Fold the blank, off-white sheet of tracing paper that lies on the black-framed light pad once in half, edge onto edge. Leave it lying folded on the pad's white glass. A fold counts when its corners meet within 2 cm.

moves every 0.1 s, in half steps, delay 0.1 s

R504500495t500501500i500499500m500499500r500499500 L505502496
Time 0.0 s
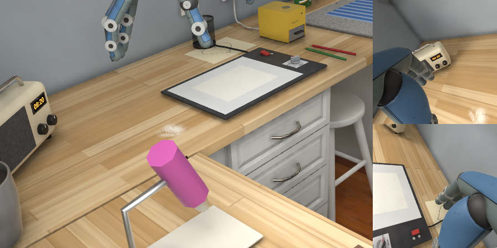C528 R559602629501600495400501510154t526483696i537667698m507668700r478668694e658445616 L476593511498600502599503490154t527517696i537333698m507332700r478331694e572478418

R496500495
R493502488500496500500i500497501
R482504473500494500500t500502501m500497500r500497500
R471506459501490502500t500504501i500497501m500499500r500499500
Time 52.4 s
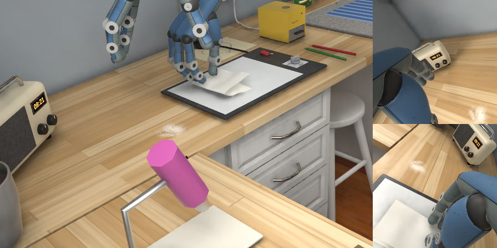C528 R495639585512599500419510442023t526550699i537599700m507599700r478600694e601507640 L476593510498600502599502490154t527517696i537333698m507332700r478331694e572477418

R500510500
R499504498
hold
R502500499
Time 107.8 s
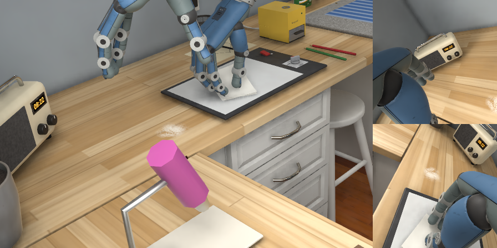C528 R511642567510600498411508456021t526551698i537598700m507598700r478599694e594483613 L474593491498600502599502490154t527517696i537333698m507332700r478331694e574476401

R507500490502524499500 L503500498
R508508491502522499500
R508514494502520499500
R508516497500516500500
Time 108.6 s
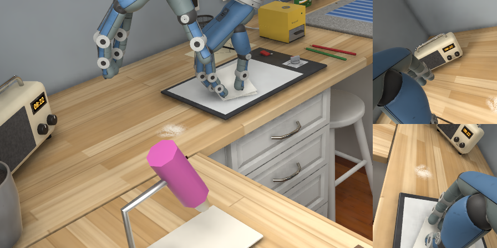C528 R512642564509599496404508475021t526551698i537599700m507598700r478599694e593483612 L474593490498600502599502490154t527517696i537333698m507332700r478331694e574476401

hold
R506506501
R506510501
R506516501
R506520501
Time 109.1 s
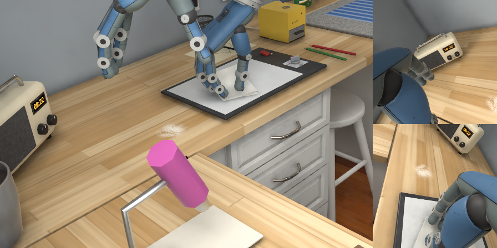C528 R512643564509599496404508475021t526551698i537598700m507598700r478599694e593484613 L474593490498600502599503490154t527517696i537333698m507332700r478331694e574476401

R508524501m500501500
R510526503
R511528502
R512530503
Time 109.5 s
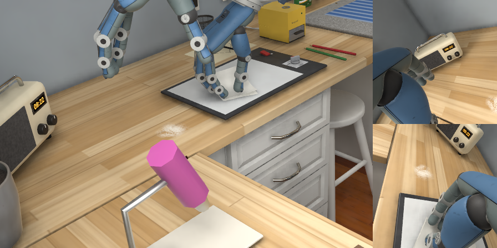C528 R512643564508600496403507475019t526551698i537596699m507596699r478599694e593485614 L475593490498600502599503490154t527517696i537333698m507332700r478331694e574476401

Ri500504502m500503502
R515532503i500505502m500504502
Ri500506503m500505502
R515532503i500507503m500506503
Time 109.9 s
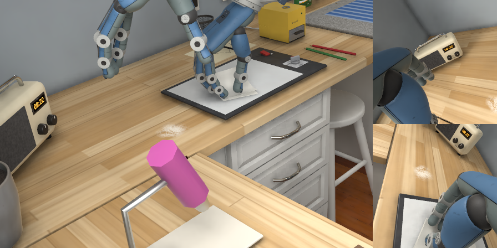C528 R511644564507600495403506475018t526551698i537594698m507595698r478599694e593486616 L475593490498600502599503490154t527517696i537333698m507332700r478331694e574476401

R515532503502500493500i500508503m499507503
Ri500509503
Ri501510503m499507503
Ri501511503
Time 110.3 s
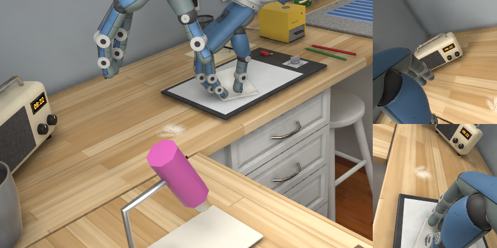C528 R511643563507600495403506475018t526551698i536594699m507596699r478599694e593486616 L474593490498600502599503490154t527517696i537333698m507332700r478331694e574476401

Ri501512503m500508503
hold
R514532505i501513503m500509503
R514530505i501513503
Ri501514504
R514532505m499509504
Ri501514504
R512532503i502515504
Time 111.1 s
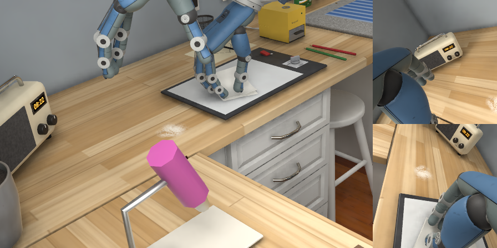C528 R512643564508600495403506475020t526551698i537596699m507598699r478599694e593486616 L475593490498600502599503490154t527517696i537333698m507332700r478331694e574476401

Ri502515503
R512530503
Ri502516503m499509504
hold
Ri501516504
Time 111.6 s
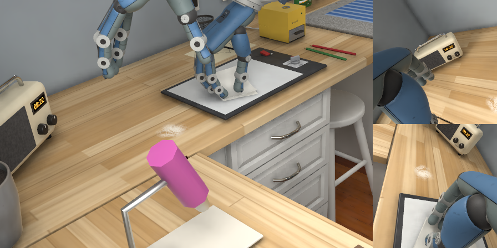C528 R512643564508600496403506475021t526551698i537597699m507598699r478599694e593486615 L474593490498600502599502490154t527517696i537333698m507332700r478331694e574476401

hold
R511532504
hold
R511530504i501516503m499508504
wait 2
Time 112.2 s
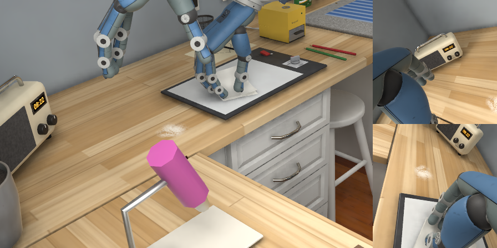C528 R512643564508600495403506475021t526551698i537598699m507599699r478599694e593486615 L474593490498600502599503490154t527517696i537333698m507332700r478331694e574476401

Ri501516504
hold
hold
R510532503
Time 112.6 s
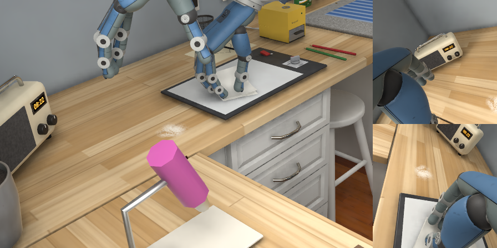C528 R512643564508600496404506474022t526551698i537598700m507599700r478599694e593486615 L475593490498600502599503490154t527517696i537333698m507332700r478331694e574476401

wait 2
R511528504m500507504
R511524504
R510518507
R509512508i500516503
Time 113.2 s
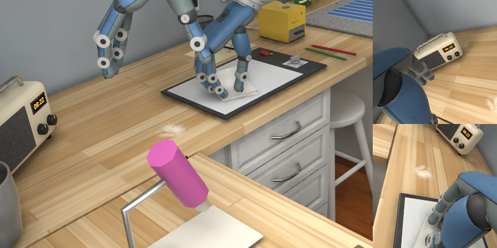C528 R512643564508600496404507474022t526551698i537598700m507599700r478599694e593486615 L474593490498600502599502490154t527517696i537333698m507332700r478331694e574476402

R508510514
R506508518
R505510524504504495500i500511502m499505503
R504514525i500508501m499504502
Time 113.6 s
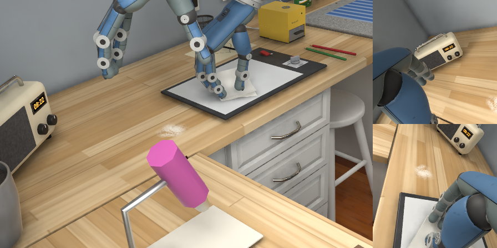C528 R512642565509599496404508474027t526551698i537607702m507602702r478599694e593484614 L474593490498600502599502490154t527517696i537333698m507332700r478331694e574476401

R504518525i500504500m499502501
R506524521i500501500m499501500
R506526518i500498500m499501500
R508528517i500496500m499501500
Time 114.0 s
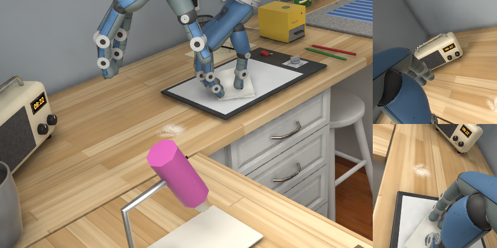C528 R512642566510599496404508475028t526551698i538608702m507601701r478599694e593483614 L474593490498600502599503490154t527517696i537333698m507332700r478331694e574476401

Ri499495499m499500500
Ri499494499
Ri498494499m500500499
Ri498493499
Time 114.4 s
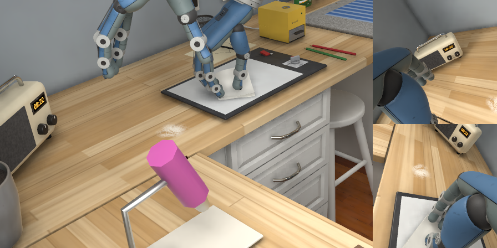C528 R511643566509600495404507475025t526551698i538605701m506600701r478599694e594485616 L474593490498600502599503490154t527517696i537333698m507332700r478331694e574476401

Ri498492498m501500499
Ri498492498m501499500
Ri499492498
R515526513i499492498m500499500
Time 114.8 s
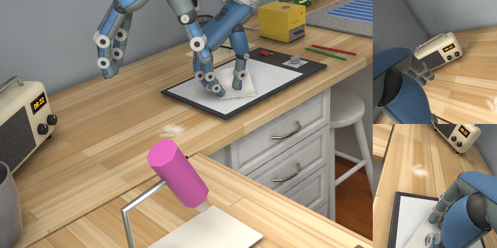C528 R511643567508600495403507475023t526551698i537601700m507599700r478599694e594485617 L474593490498600502599502490154t527517696i537333698m507332700r478331694e574476401

R517530512m500499500
R517534512i499492498
hold
R520536513
Ri499493498
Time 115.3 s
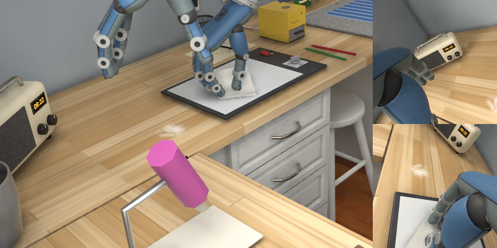C528 R511643567508600495403507475021t526551698i537599700m507597699r478599694e594486617 L474593490498600502599503490154t527517696i537333698m507332700r478331694e574476401

hold
R521538514m500502501
hold
Rm500503501
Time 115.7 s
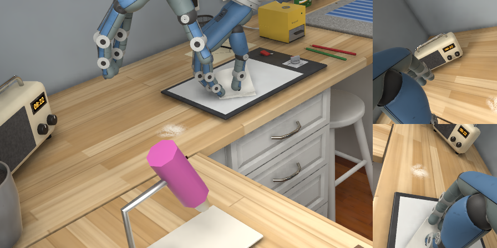C528 R510643566507600495403506475020t526551698i537598699m507596699r478599694e594487618 L474593490498600502599502490154t527517696i537333698m507332700r478331694e574476401

hold
Ri500494499m500504502
R523538513
Rm500505502
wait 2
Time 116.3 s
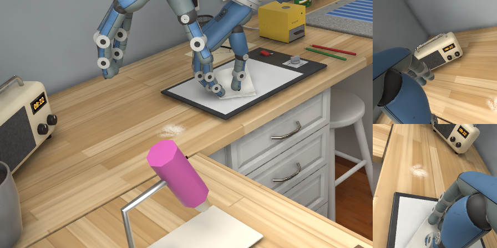C528 R510643567507600495403506476020t526551698i537598699m507597699r478599694e594487618 L474593490498600502599503490154t527517696i537333698m507332700r478331694e574476401

R523538513i499495500m500506503
hold
hold
R523538513
Rm499506502
hold
R523536513
Ri499496498m500506502
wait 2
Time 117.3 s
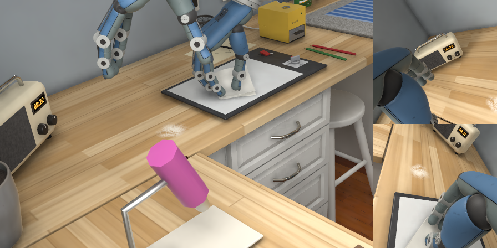C528 R511643567507600495403506476021t526551698i537598700m507598699r478599694e594487618 L474593490498600502599502490154t527517696i537333698m507332700r478331694e574476401

R521538514
hold
hold
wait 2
Rm500505503
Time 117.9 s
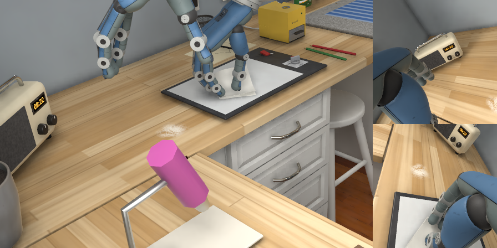C528 R510643567507600495403506475021t526551698i537598699m507598699r478599694e594487618 L474593490498600502599503490154t527517696i537333698m507332700r478331694e574476401

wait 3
Ri500495500
Rm500506504
hold
R523538513
hold
hold
R521534511m499506503
R521530511i499496498
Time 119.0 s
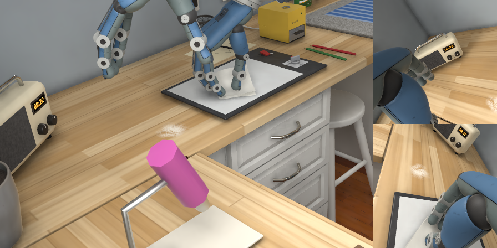C528 R511643567507600495403506475021t526551698i537598700m507598700r478599694e594487618 L474593490498600502599502490154t527517696i537333698m507332700r478331694e574476401

R521522511
R521512514
R518500514i500500499
R515490516503502490500i500503501m499503502
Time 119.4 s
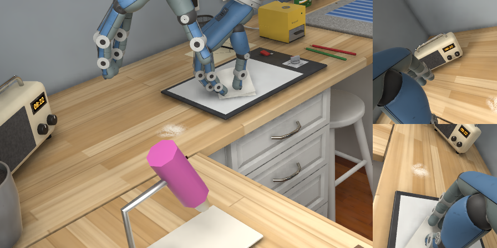C528 R511643567508600496403507475021t526551698i536595698m507602701r478599694e594485617 L474593490498600502599502490154t527517696i537333698m507332700r478331694e574476401

R509478518m499501501
R505468516i501503502m500499500
R501460517m501496498
R501460517503500498500i500501500m501495498
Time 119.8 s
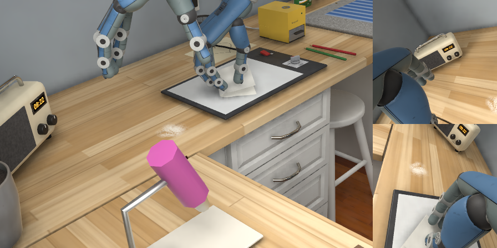C528 R512638570511599496404510475023t526551698i537598700m507602702r478599694e596477610 L474593491498600502599502490154t527517696i537333698m507332700r478331694e574476401

R499464521m500496498 L503500498
R498470524m500498499
R496474528
R496478528 L504502499
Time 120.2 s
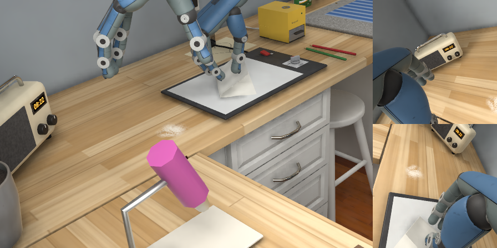C528 R511633572512599497404511475021t526551698i537598700m507599700r478599694e598473606 L474593490498600502599502490154t527517696i537333698m507332700r478331694e574476401

R497480525
R497484522
R501490517502500499500
R501494514
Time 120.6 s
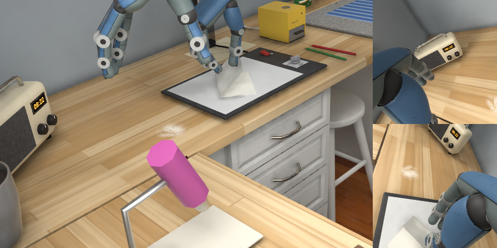C528 R510629576512599497404511475021t526551698i537598700m507598700r478599694e599469603 L474593490498600502599502490154t527517696i537333698m507332700r478331694e574476401

hold
R502502506502502499500
hold
hold
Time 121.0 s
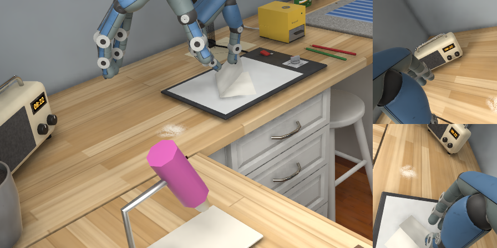C528 R510628577513599498404512475021t526551698i537598700m507598700r478599694e600468601 L474593490498600502599502490154t527517696i537333698m507332700r478331694e574476401

hold
hold
R500504503t500499500i500501500m500501500r500502500
R495504504t500497500i500503500m500503500r500503500
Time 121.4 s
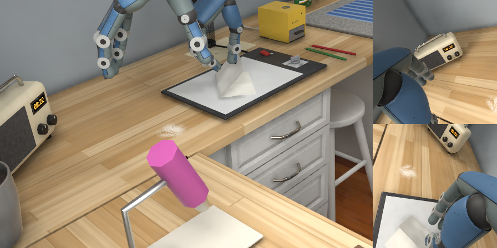C528 R509628577513599498404512475021t526551698i537598700m507598700r478599694e599467599 L474593490498600502599502490154t527517696i537333698m507332700r478331694e574476401

R492506503500504503500r500503500
R491508504499508506500t500497500i500503500m500503500r500503500
R492508506499510508500t500497500i500503500m500503500r500503500
R492508506499512508500t500497500i500503500m500503500r500503500
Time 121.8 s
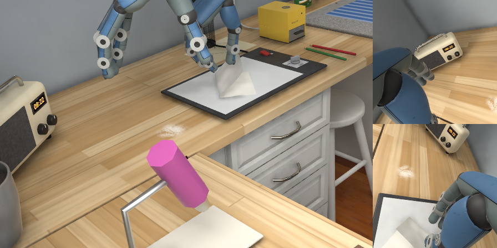C528 R508629577512599498403511477028t526548698i537602700m507602700r478603694e599468600 L474593490498600502599502490154t526517696i537333698m507332700r478331694e574476401

R495510506497514510500t500496500i500503500m500504500r500503500
R495512506498518511500i500503500r500503500e465558527
R499516508497520512500t501496500i500504500m500504500r500504500e467566543
R499520508497520512500
